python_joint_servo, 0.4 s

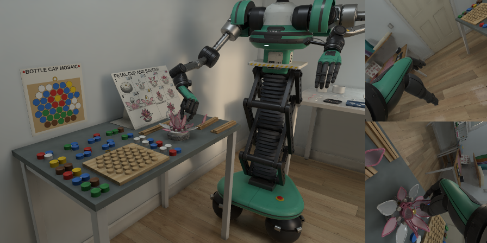R joints 40 20 -23 56 64 -66 -102, 603 -201 99, 41 -7 -91, -1 100 -8, 7, tips 15 31 125, 16 62 126, 7 44 72, -10 40 64, -21 39 58. L joints 12 93 -28 136 36 -52 69, 415 293 277, 14 1 -99, -99 -4 -14, 96, tips 15 12 123, 21 -106 124, 4 -106 125, -13 -107 122, -28 -104 102. Torso joints 359. Base. Camera 1564 438 476, -78 -53 -32, -57 82 1
right.servo_j([0.693, 0.358, -0.407, 0.969, 1.114, -1.148, -1.777])
right.gripper.move(0.007)
right.move_thumb(0.015, 0.031, 0.125)
right.move_index(0.016, 0.062, 0.126)
right.move_middle(0.007, 0.044, 0.072)
right.move_ring(-0.010, 0.040, 0.064)
right.move_little(-0.021, 0.039, 0.058)
left.servo_j([0.214, 1.617, -0.481, 2.379, 0.635, -0.904, 1.204])
left.gripper.move(0.096)
left.move_thumb(0.015, 0.012, 0.123)
left.move_index(0.021, -0.106, 0.124)
left.move_middle(0.004, -0.106, 0.125)
left.move_ring(-0.013, -0.107, 0.122)
left.move_little(-0.028, -0.104, 0.102)
torso.move(0.359)
base.move(0.000, 0.000, 0.000)

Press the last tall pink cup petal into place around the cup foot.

right.servo_j([0.693, 0.362, -0.408, 0.993, 1.110, -1.158, -1.756])
right.gripper.move(0.009)
right.move_index(0.015, 0.063, 0.126)
right.move_middle(0.007, 0.044, 0.074)
right.move_ring(-0.010, 0.040, 0.066)
right.move_little(-0.021, 0.039, 0.059)
